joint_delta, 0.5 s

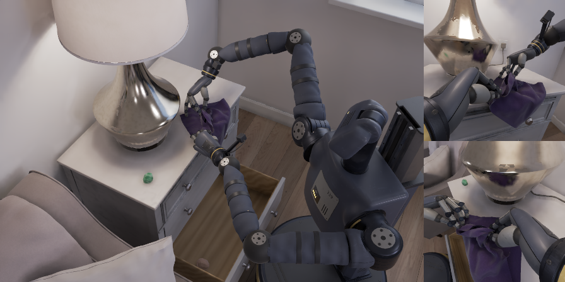R joints 22 123 -50 93 -9 55 149, 372 -525 783, -5 59 -80, 99 -7 -11, 0, tips 18 44 123, 26 53 127, 5 44 123, -8 108 123, -27 59 108. L joints 83 -16 -93 79 23 -21 107, 381 -411 776, -26 -76 -59, -70 57 -43, 0, tips 13 -42 126, 25 -47 125, 6 -52 128, -12 -74 122, -22 -42 51. Torso joints 392. Camera 692 661 2007, -19 -63 -75, -96 28 1

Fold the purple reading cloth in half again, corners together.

R505402531357475674377500t501528485i492480491m499490493r500501500l500500500 L511468500479497492488500t507461481i493516492m498522486r500500500l500501500
